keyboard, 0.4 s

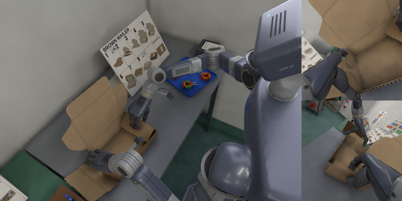R -96 854 605, -10 99 -10, -64 -14 -76, 27, tips 15 26 124, 23 67 125, 6 68 125, -10 40 66, -21 39 60. L -215 860 407, -10 99 6, 85 11 -51, 96, tips 15 37 106, 21 -130 107, 4 -130 108, -12 -130 104, -31 -125 84. Base. Camera 922, -4 75 66, 100 6 0

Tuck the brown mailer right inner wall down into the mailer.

R> x15 thumb 1 1 0 middle 1 -1 0 L> f7
